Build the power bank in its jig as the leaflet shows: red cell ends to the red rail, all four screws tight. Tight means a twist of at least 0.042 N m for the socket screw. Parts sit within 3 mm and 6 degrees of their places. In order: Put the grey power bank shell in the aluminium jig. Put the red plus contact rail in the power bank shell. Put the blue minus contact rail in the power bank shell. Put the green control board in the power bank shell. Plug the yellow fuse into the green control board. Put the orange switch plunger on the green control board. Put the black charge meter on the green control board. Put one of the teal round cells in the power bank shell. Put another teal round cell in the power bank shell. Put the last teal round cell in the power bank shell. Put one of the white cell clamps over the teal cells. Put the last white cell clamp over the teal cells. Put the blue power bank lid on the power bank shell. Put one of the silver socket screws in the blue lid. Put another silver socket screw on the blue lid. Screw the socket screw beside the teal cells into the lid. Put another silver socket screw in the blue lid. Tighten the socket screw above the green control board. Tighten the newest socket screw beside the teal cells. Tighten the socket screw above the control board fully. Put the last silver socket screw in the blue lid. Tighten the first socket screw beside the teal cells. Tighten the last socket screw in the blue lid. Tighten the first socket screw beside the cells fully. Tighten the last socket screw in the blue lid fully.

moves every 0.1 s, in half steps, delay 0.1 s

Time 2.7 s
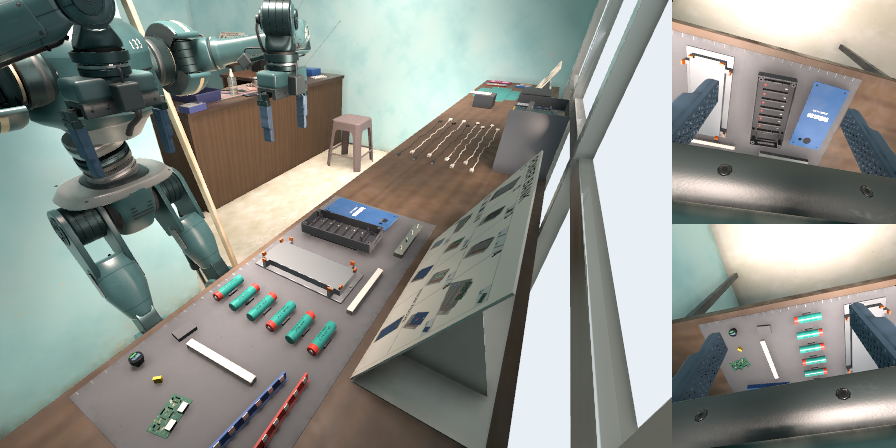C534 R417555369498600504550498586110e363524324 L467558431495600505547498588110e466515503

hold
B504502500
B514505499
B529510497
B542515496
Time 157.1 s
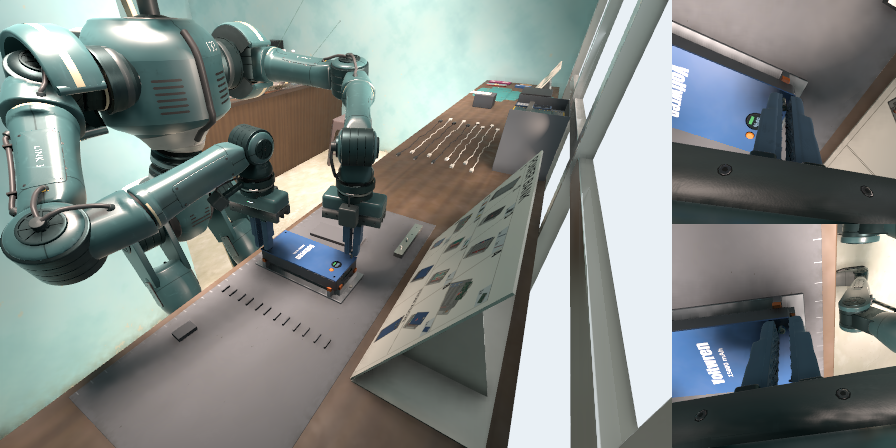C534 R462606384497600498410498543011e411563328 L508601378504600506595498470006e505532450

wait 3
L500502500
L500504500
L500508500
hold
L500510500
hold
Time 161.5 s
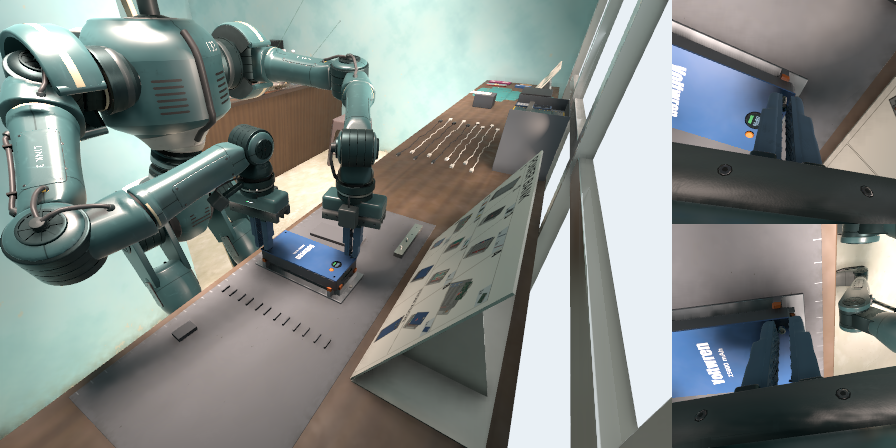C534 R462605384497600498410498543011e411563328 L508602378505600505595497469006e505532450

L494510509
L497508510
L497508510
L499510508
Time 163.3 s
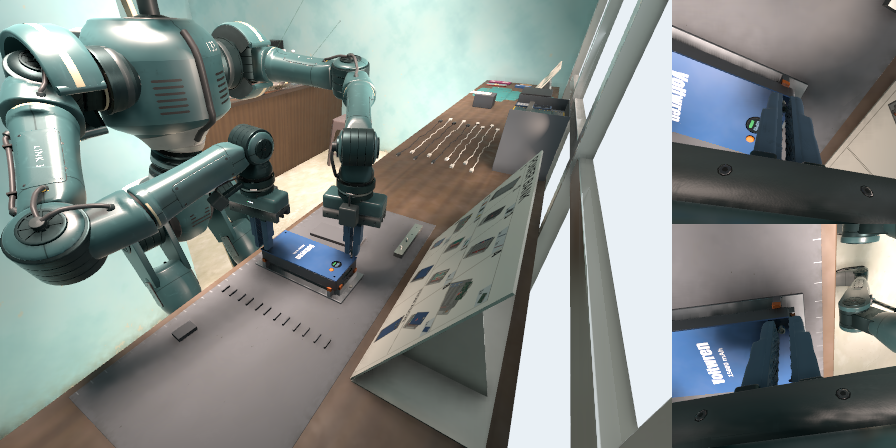C534 R462605385497600498410498543011e411563328 L508602379504600505595498469006e505532451

hold
L505508496
L504508495
hold
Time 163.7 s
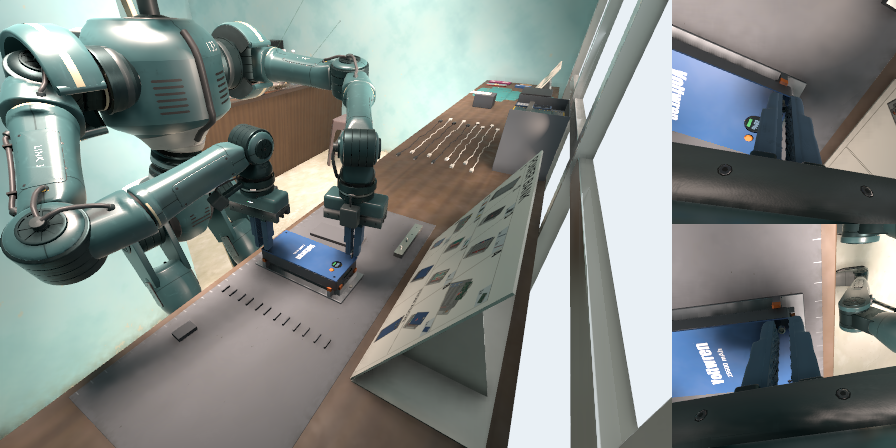C534 R462605385497600498410498543011e411563328 L509602378504600506595498469006e505532450

L501508494500502500500
L499508496
L500508500
hold
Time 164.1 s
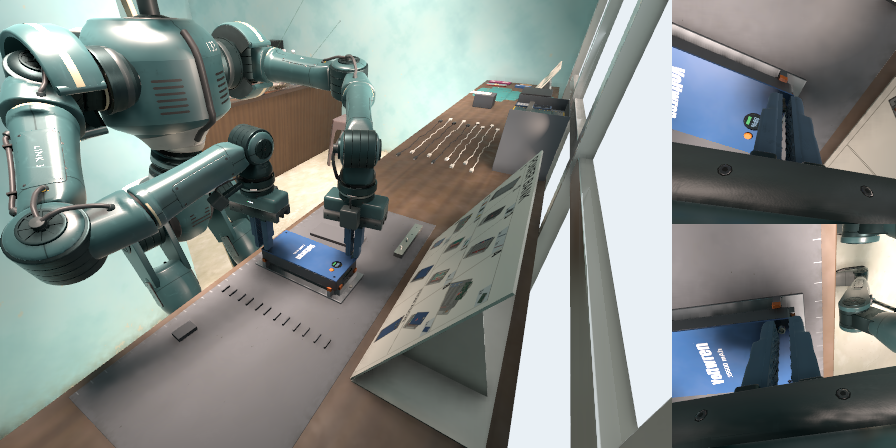C534 R462605384497600498410498543011e411563328 L508602378504600506595498468006e504532450

L501508504
hold
hold
hold
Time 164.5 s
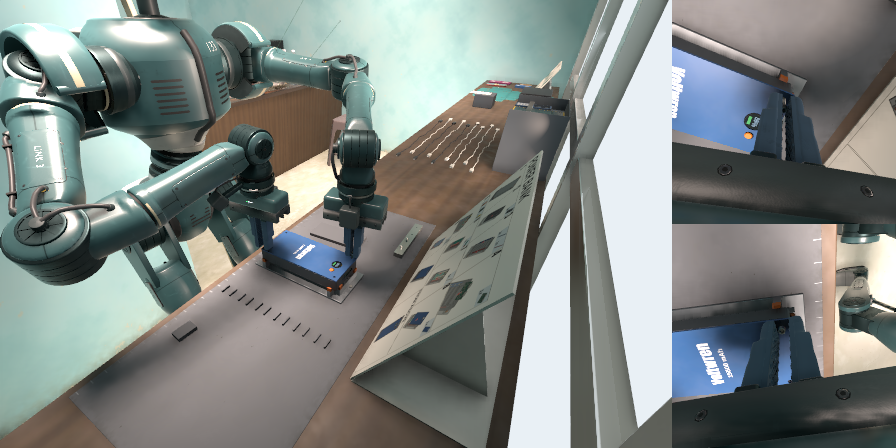C534 R462605384497600498410498543011e411563328 L508602378504600505595498468006e504532450

L501508502
L501510502
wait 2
L500508503
L497508502
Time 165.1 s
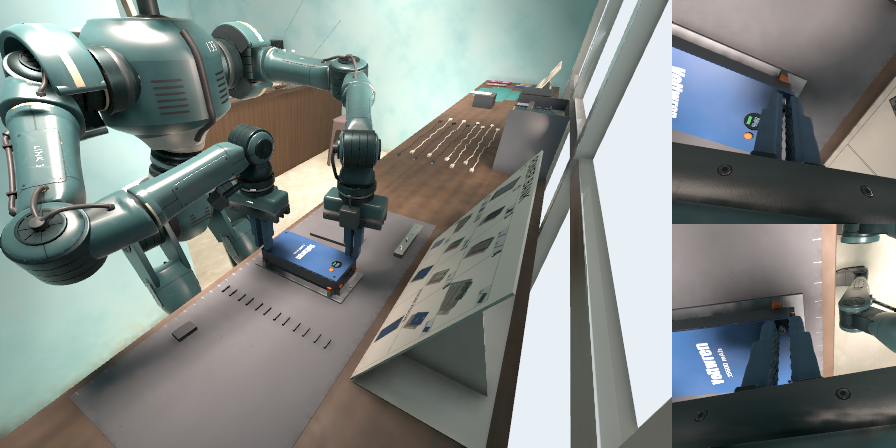C534 R462605385497600498410498543011e411563328 L508602378504600505595498468005e504532450

hold
L497508502
L494508502
L492508503
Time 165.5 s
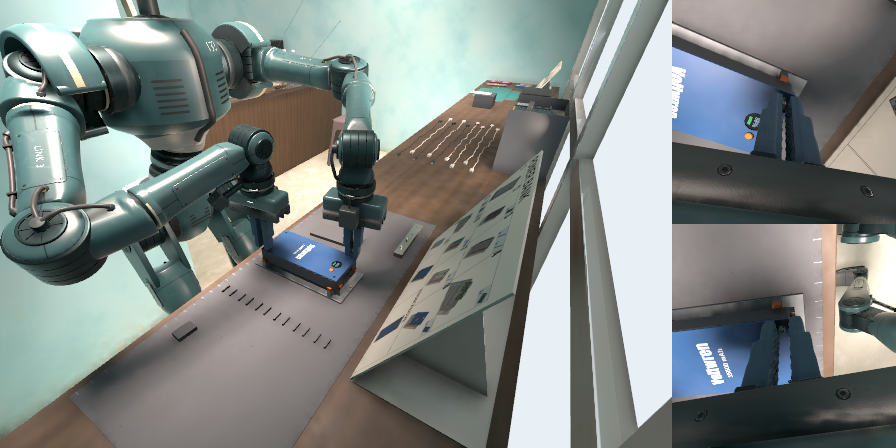C534 R462605384497600498410498543011e411563328 L508602378504600505595497468006e504532450

L494508505
L494508505
L495508506
L499508508
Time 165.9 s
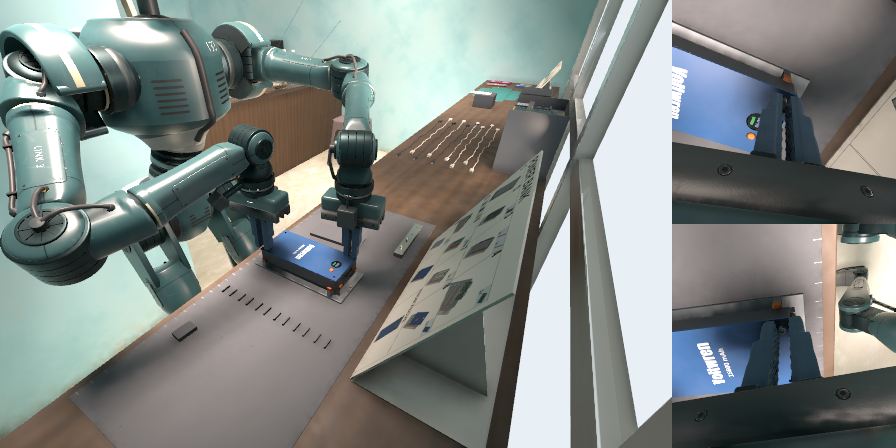C534 R462605384497600498410498543011e411563328 L507602378505600505595497468006e505532450

L499508508
L499510508
L500510510
L501510512
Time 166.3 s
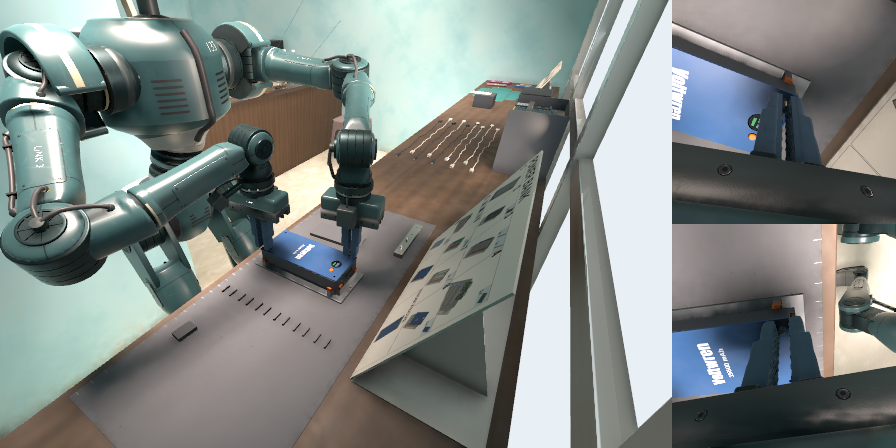C534 R462605384497600498410498543011e411563328 L507602378504600504595497468006e505532451

L503510510
L503510508
L505508504
L503508500
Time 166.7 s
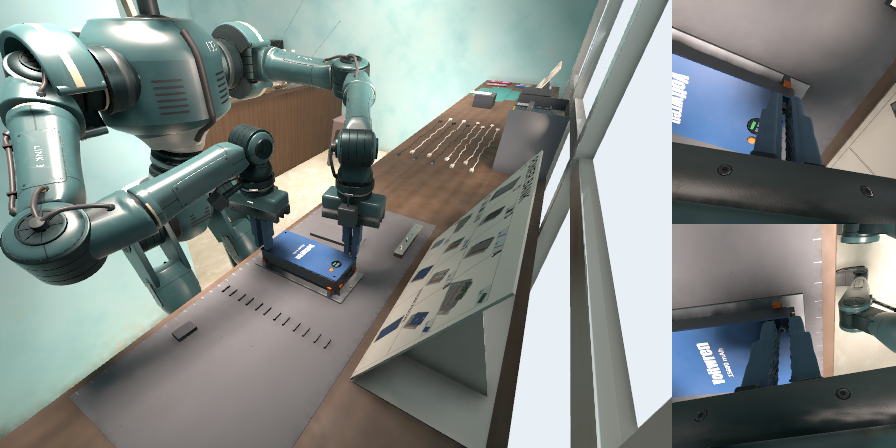C534 R462605385497600498410498543011e411563328 L508602379504600505595498468006e505532452

L500508500
L498508501
hold
hold
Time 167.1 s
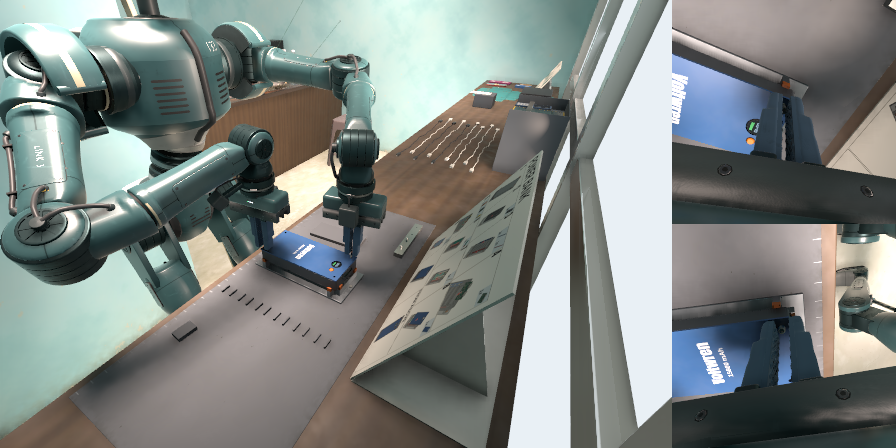C534 R462605385497600498410498543011e411563328 L508602379504600505595498468005e505532451

hold
L499508498
L499508496
L500508493
L500508493
L499508498
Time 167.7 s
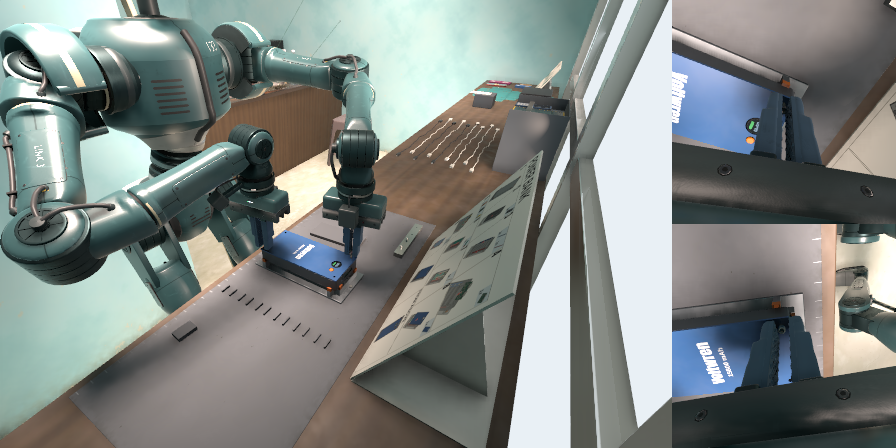C534 R462605385497600498410498543011e411563328 L508603379504600506595498468006e504533450

L500504503
hold
L500506503
L500508503
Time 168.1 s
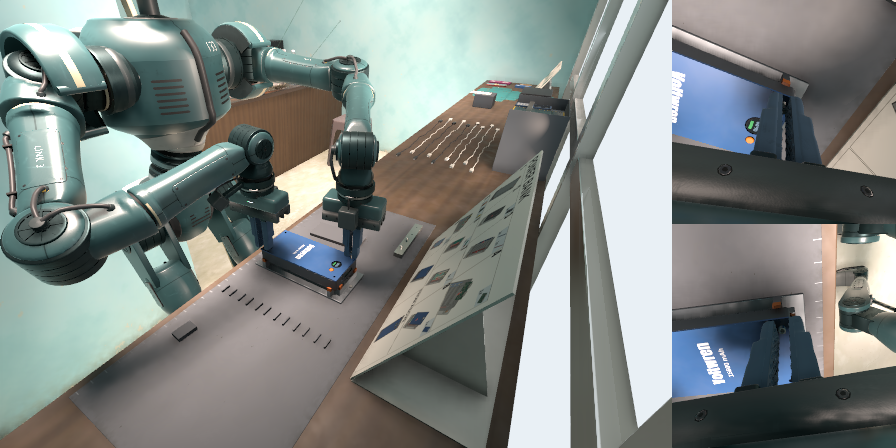C534 R462605385497600498410498543011e411563328 L508603378504600505595498468005e505533450

hold
L500510503
hold
hold
hold
L500508503
L500500500500500500500
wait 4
L500504500
R500500500500494500500 L500506500500504500500
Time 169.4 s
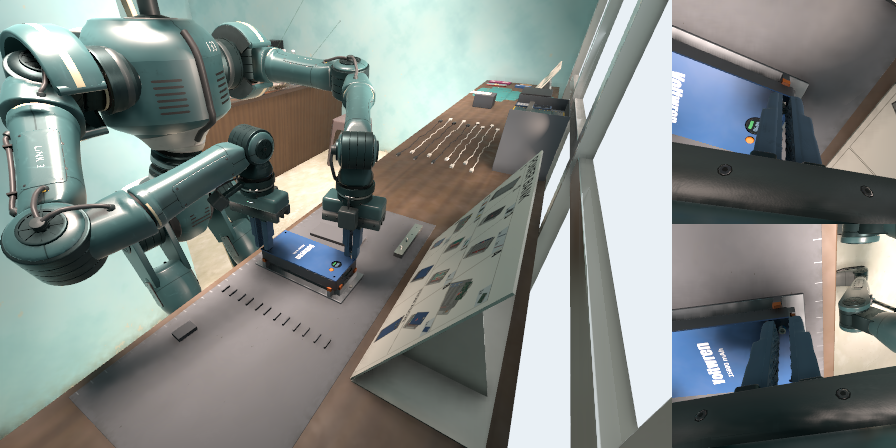C534 R462605384497600498410498543011e411563328 L508603378504600505595498468005e505533451

R500500500500470500500 L503506500500530500500
R502500499500440500500 L503506500500560500500
R502500499500410500500 L506506501500590500500
R502500499500388500500 L507506502500610500500
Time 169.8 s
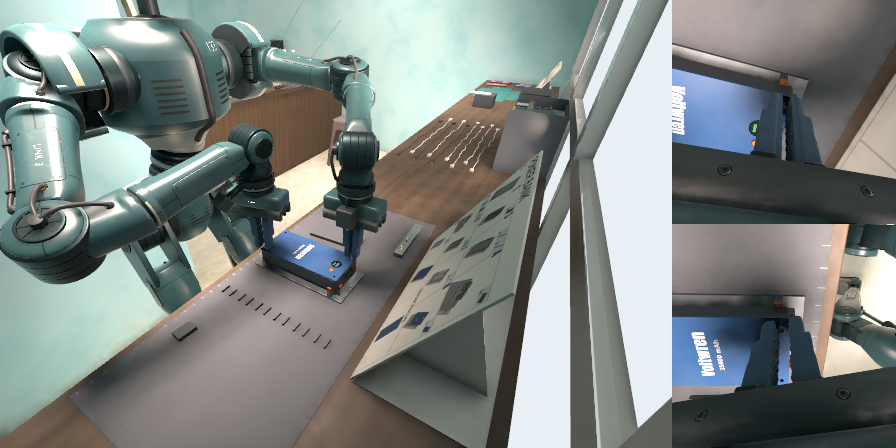C534 R462605385497600497401498515011e412560327 L509603378505600503582497442005e505533451

R502500499500380500500 L507506502502620499500
R501500502500378500500 L507506502502622499500
R500500500500378500500 L508506501502622499500
R500500500500378500500 L508506501502620499500
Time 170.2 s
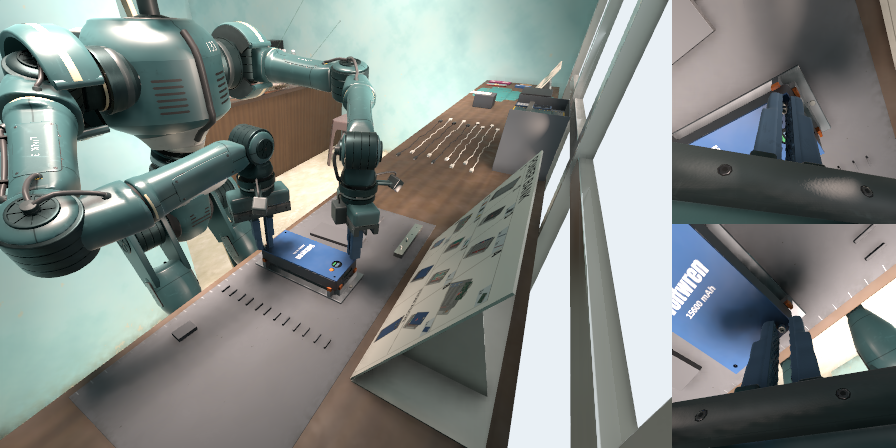C534 R460605385501600496425498434011e413555326 L510603375506600498510497401006e504534450

R500500500500380500500 L507506500502620499500
R501500502500378500500 L507506500502622499500
R502500499500378500500 L506506498500622500500
R502500499500378500500 L506506498499620498500
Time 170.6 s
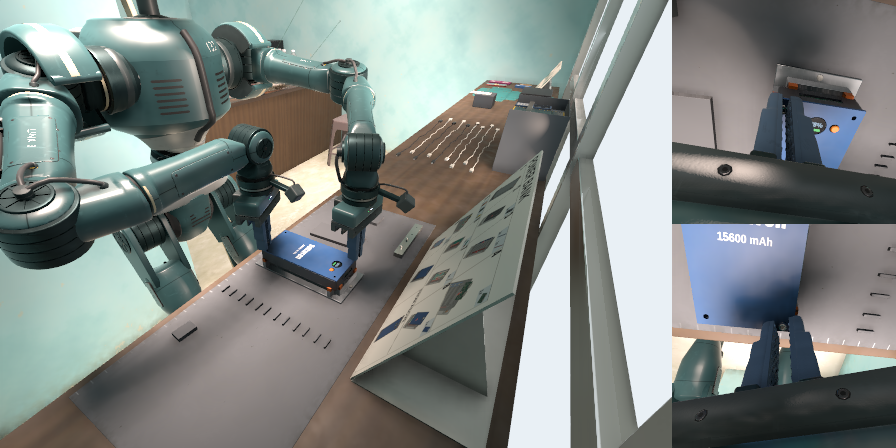C534 R459605384504600498503498400011e414551324 L509603373502600494431497428006e504535449

R500500500500378500500 L506504498500622497500
R501500502500378500500e508474497 L506504498500622497500
R501500502500378500500 L507504500500622497500
R501500502500378500500 L507504500499622498500
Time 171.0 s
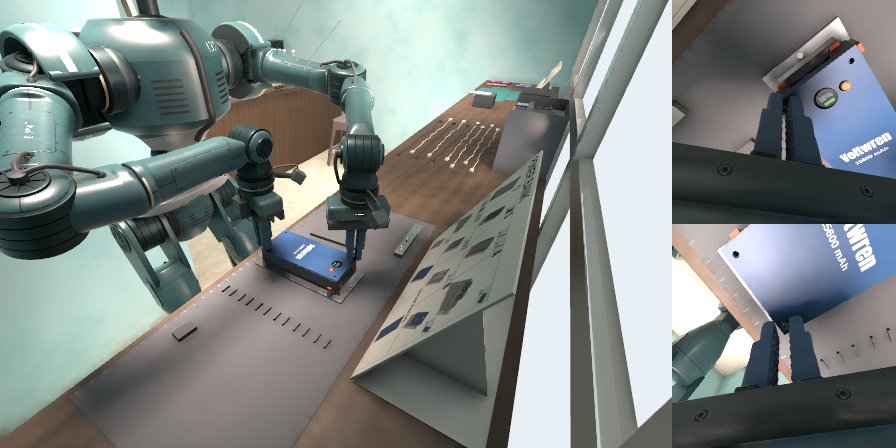C534 R459605382504600501579497438011e415546323 L506603372496600494400496506006e503535448

R502500499500378500500 L507504500500622497500
R502500499500378500500 L504504499499620496500
R502500499498378501500 L504504499498622497500
R502502499498378501500 L504504499499622498500
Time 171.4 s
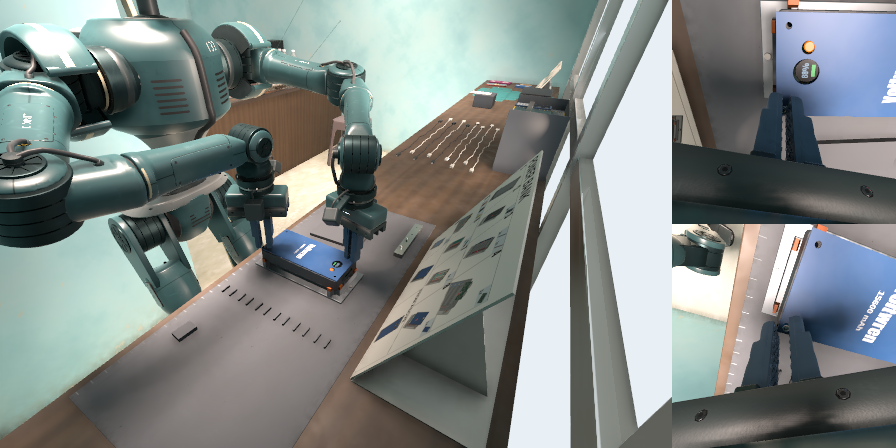C534 R460605381502600504598497521011e416543323 L504603374493600499441497580006e503535448

R502502499501378502500 L504504499499622498500
R502502499501378502500 L503504500498622497500
R502500499500378500500 L503502500499622498500
R502500499500378500500 L501502502499622498500
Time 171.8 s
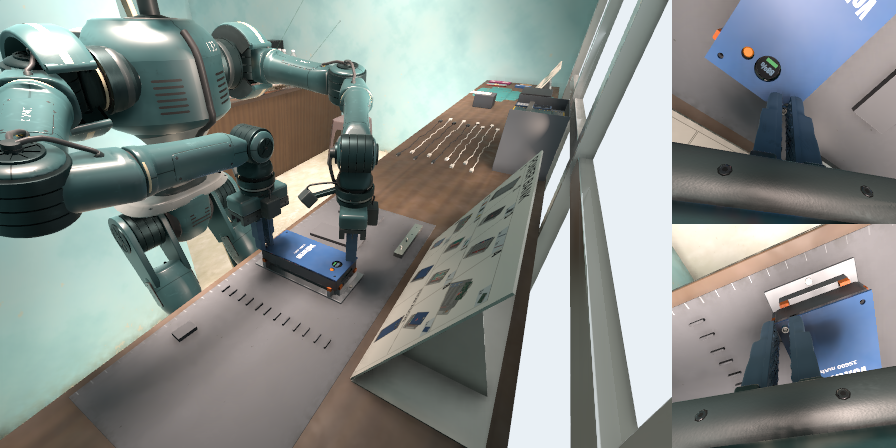C534 R462605382498600504545498589011e417540323 L504603377494600504524497597006e503535449

R500500500500378500500e506480501 L501502502500622500500
R500502500500382500500 L501502504498618501500
R500502500500398500500 L501502504500602500500
R499502498500424500489 L501502504500576500515
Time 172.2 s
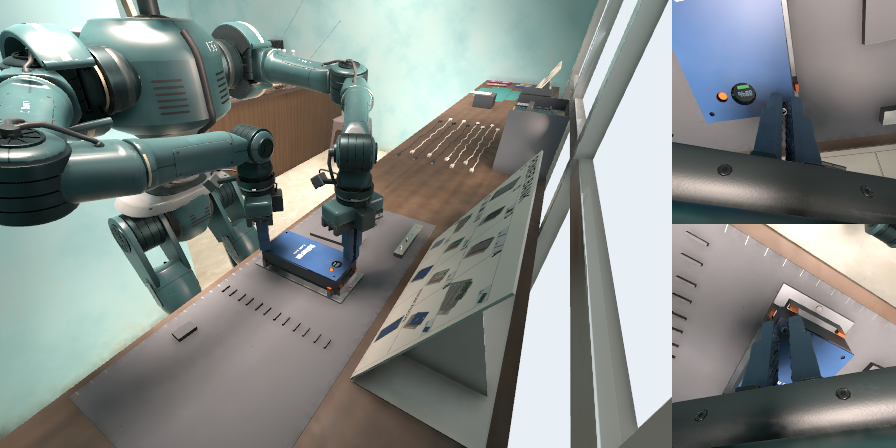C534 R463605383496600501462498593011e417536323 L506603378499600506589498546005e504535450

R499500498500482500500 L504500499501518502506
R500500500500544500500 L508498497501456502500
R500500500500590500500 L508498497501410502500
R500500500500612500500 L503500498500388500500
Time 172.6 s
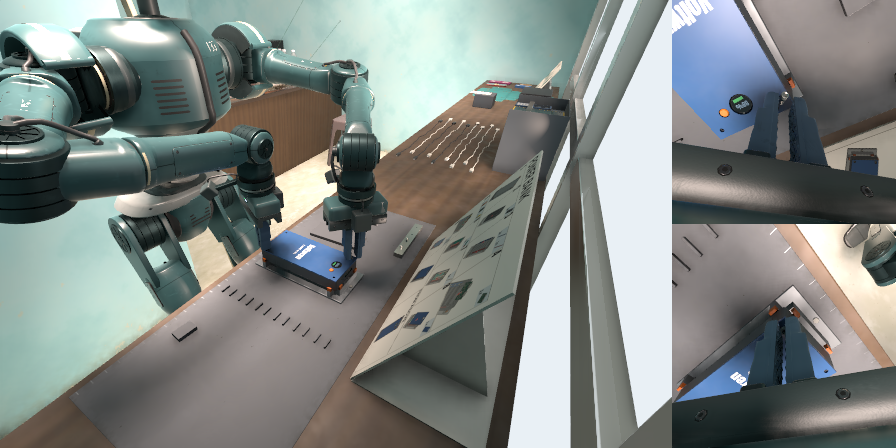C534 R463605383496600501463498593005e417537323 L507603378498600507588498547011e504535449

R500500500500620500500 L500502500500380500500
R500500500500624500500 L499502498500376500500e500494503
R502500499500622500500 L499502498500376500500
R503500500500622500500e497512500 L500500500500378500500
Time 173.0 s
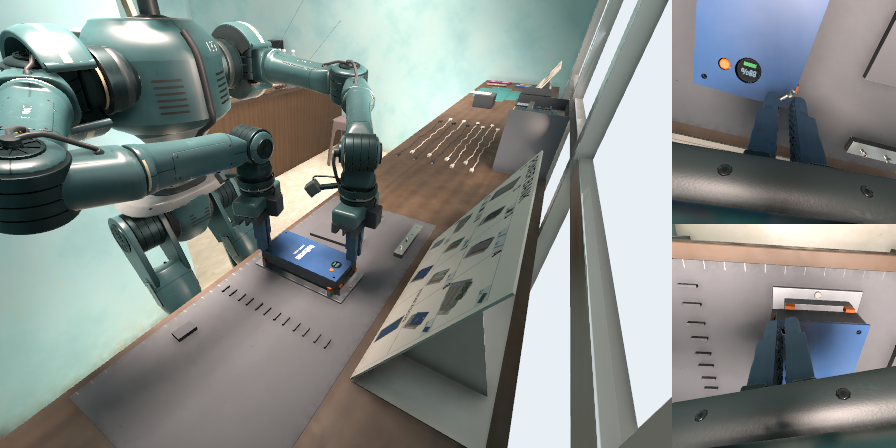C534 R462605382498600504546498589005e416541323 L505604377493600503522498598011e504534449

R503500500500624500500 L500500500500378500500
R502500499500624500500 L502500499500378500500
R502500499500622500500 L502500499500378500500
R500500497500622500500 L500500500500378500500
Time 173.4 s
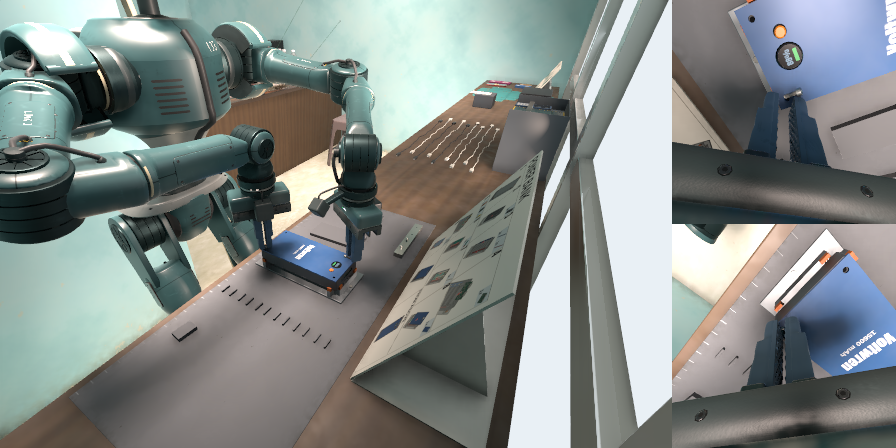C534 R461606381501600504598498520005e416544323 L505603375493600497438498579012e504534449

R499500498498622501500 L500502500500376500500
R498500497498624501500e496514501 L500502500500376500500
R498500497498624501500 L500502500500376500500
R498500497500624500500 L500500500502376499500
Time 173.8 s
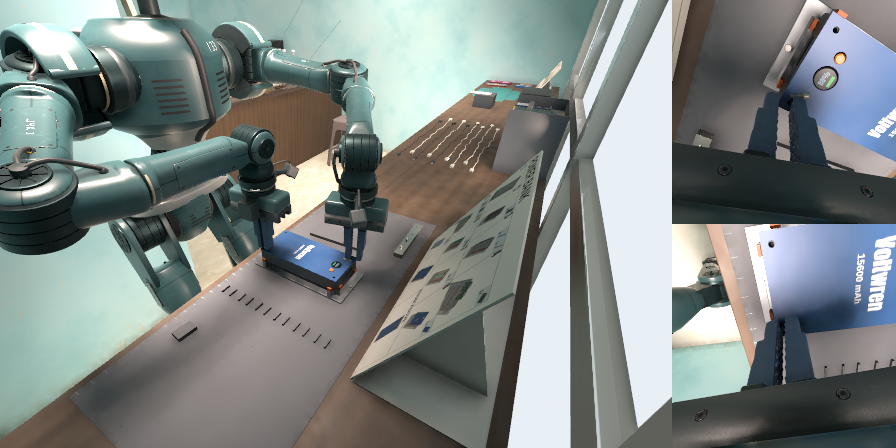C534 R460606382504600502577498437005e415548324 L506604373498600493400498502012e504535449

R496500498498622501500 L500500500502378499500
R496500498498622501500 L501502502500378500500
R496500498500624503500 L501502502500376500500e501494504
R494500499501622502500 L501502502500378500500
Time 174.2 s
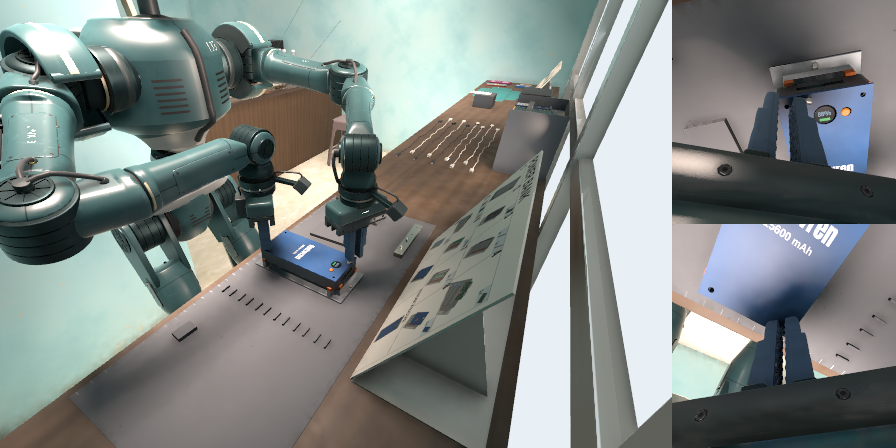C534 R460606384504600498500498400005e414552325 L508603373504600494436498424012e504534449

R496500501500622500500 L500502500502378499500
R496500501498622501500 L498500501502376499500
R497500502501622502500e496520505 L497500500500378500500
R498500501501622502500 L500500500500378500500
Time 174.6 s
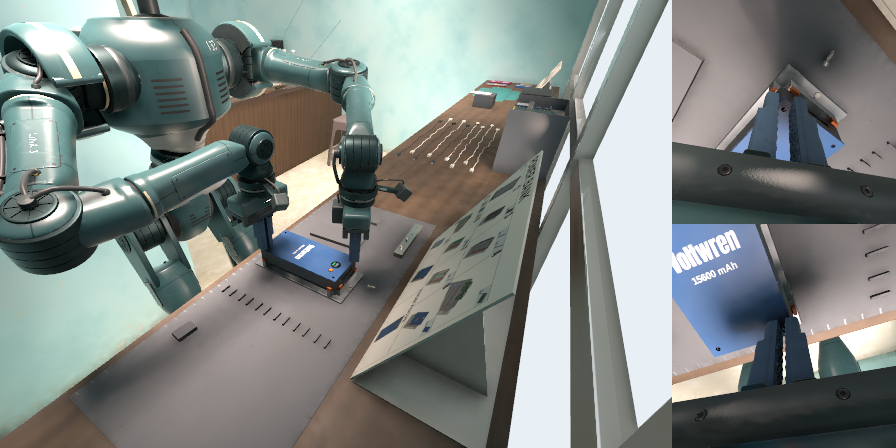C534 R461606385501600495423498437005e412557326 L510604375507600500518499402011e504534449

R500500503501622502500 L500500500500376500500
R500500503500618500500 L500498500500380500500
R498500501500604500500 L498500501500396500500
R498502501500582500500 L500500500500418500500
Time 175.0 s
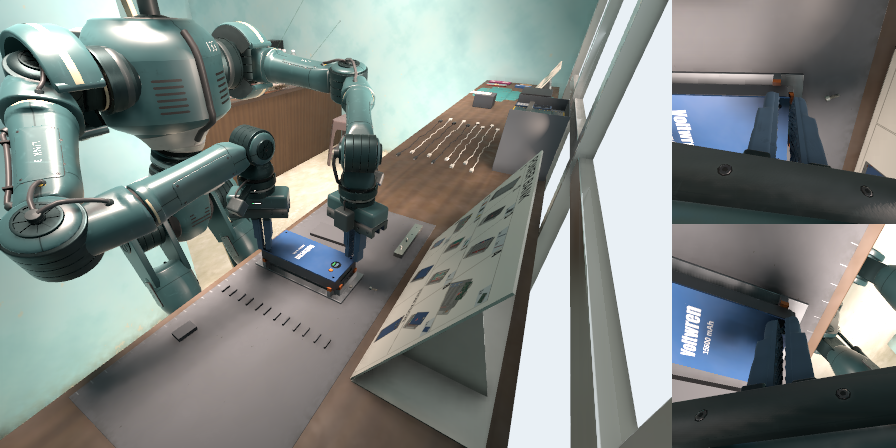C534 R462606384497600497402498518005e411562328 L509604377505600505587498450011e504534449

R500502500500548500500 L500502500500454500500
L500500500500484500500
hold
L500500500500500500500
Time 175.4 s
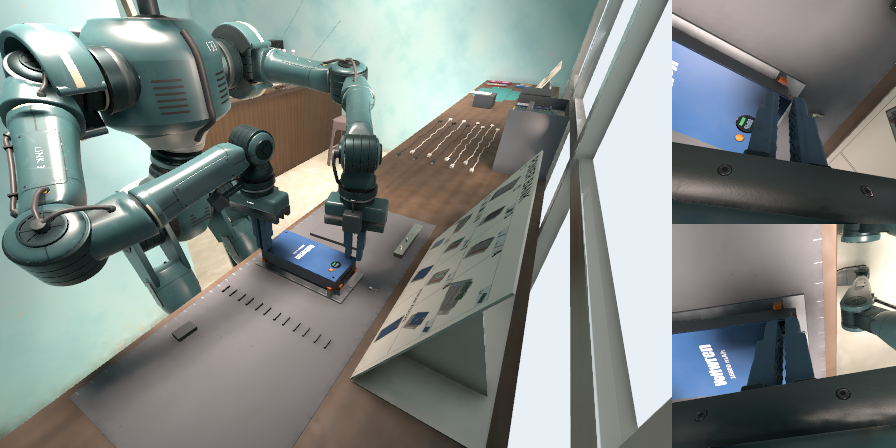C534 R462606384496600498411498545005e411563329 L509604378503600506597498477011e504534449

hold
R501502502500496500515 L500502500500506500489
R501500502500470500507 L497500500500530500500
R501500502500438500500 L492500499500560500500
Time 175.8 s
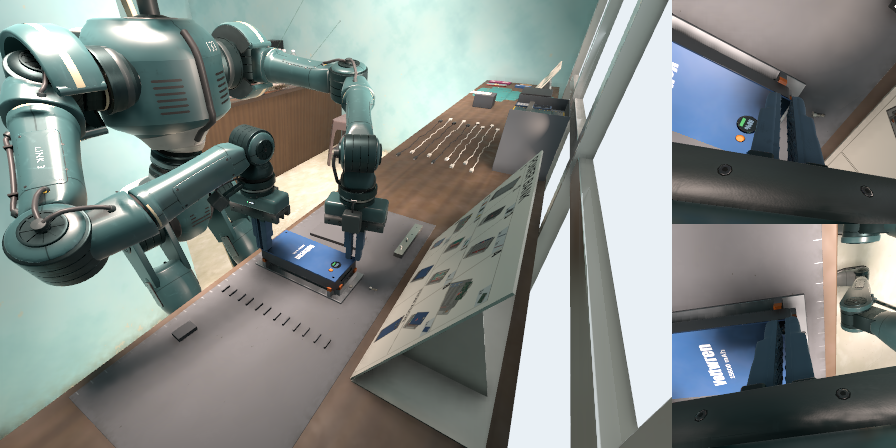C534 R462606385497600497408498538014e411563328 L509604378504600506595498469000e504534449

R500498500500408500500 L493500498500590500500
R497500500500388500500 L496500498500612500500
R500500500500378500500 L500500500500622500500
R500500500500378500500 L500500500500622500500
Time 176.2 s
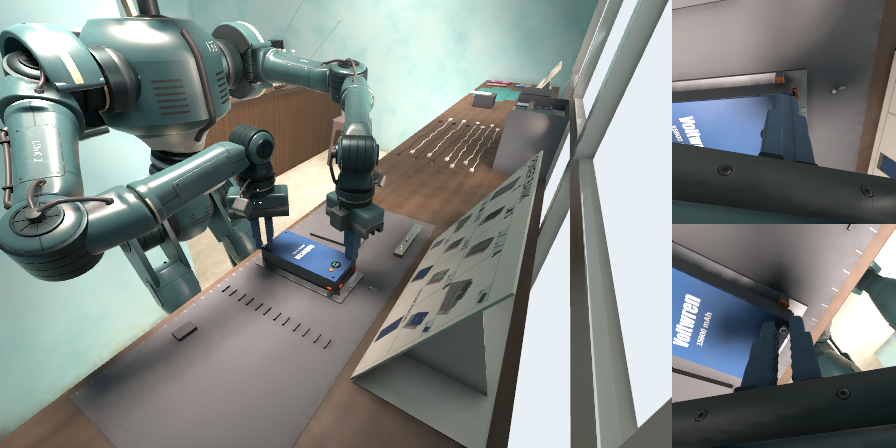C534 R461606385499600495407498464012e412558327 L508604376507600502549498413000e504534449

R500498500501378502500 L500500500500620500500
R500498500501378502500 L500500500500622500500
R502500499500376500500e506470491 L500500500500624500500
R502500499502378499500 L500500500500622500500
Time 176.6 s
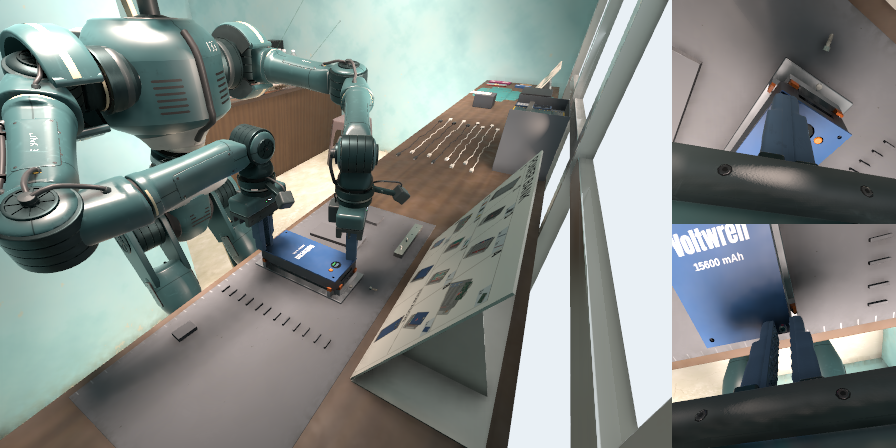C534 R459606384502600497468498405012e414553325 L508604374506600496464498407000e504535449

R500500500500378500500 L500500500500622500500
R498500501500378500500 L502500499500622500500
R501498502500378500500 L502500499500622500500
R500498500500376500500 L500500500500622500500
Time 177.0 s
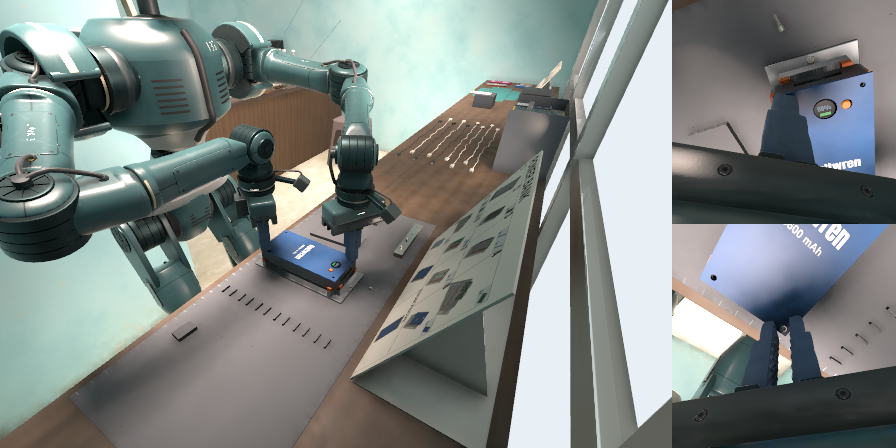C534 R459605383504600500553498415012e415548324 L506604373501600493405498469000e504535449

R500500500500378500500 L498500501500620500500
R500500500500378500500 L500500500500622500500
R500500500500378500500 L500502500500622500500
R500500500500376500500 L500502500500624500500
